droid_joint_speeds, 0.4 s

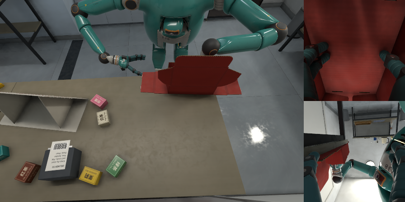R joints 7 82 -25 119 -23 47 -30, 279 -192 792, 2 97 -26, -100 1 0, 126, tips 0 -75 145, 12 74 147, -12 74 147. L joints 90 60 -64 120 -97 87 78, 424 124 819, 0 -6 -100, 100 -1 0, 93, tips 0 56 145, 12 -54 146, -12 -54 147. Torso joints 400. Base. Camera 959 -72 1491, -51 -6 -86, -5 100 -4

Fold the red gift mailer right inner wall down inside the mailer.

[0.07, 0.00, -0.04, 0.11, -0.04, -0.12, 0.10, 0.00, 0.000, 0.000, 0.000, 0.000, 0.000, 0.000, 0.000, 0.000, 0.000, 0.00, 0.00, 0.00, 0.00, 0.00, 0.00, 0.00, 0.26, 0.000, 0.000, 0.000, 0.000, 0.000, 0.000, 0.000, 0.000, 0.000, 0.000, 0.000, 0.000, 0.000]
